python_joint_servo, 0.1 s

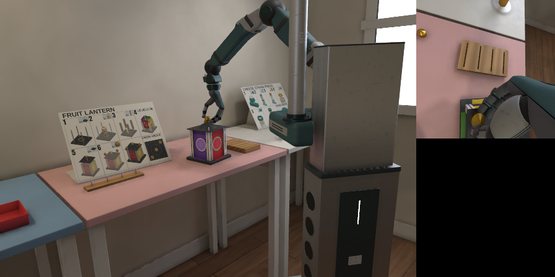R joints -43 35 94 51 135, 459 389 179, 2 60 -80, -4 -80 -60, 23, tips 16 29 124, 21 66 125, 4 68 125. Torso joints 691. Base. Camera -990 574 437, 96 -12 -24, -14 -99 -4
arm.servo_j([-0.750, 0.614, 1.641, 0.892, 2.364])
arm.gripper.move(0.023)
arm.move_thumb(0.016, 0.029, 0.124)
arm.move_index(0.021, 0.066, 0.125)
arm.move_middle(0.004, 0.068, 0.125)
torso.move(0.691)
base.move(0.000, 0.000, 0.000)

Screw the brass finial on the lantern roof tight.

arm.servo_j([-0.725, 0.640, 1.595, 0.911, 1.920])
arm.gripper.move(0.029)
arm.move_thumb(0.015, 0.025, 0.124)
arm.move_index(0.021, 0.071, 0.125)
arm.move_middle(0.004, 0.069, 0.125)
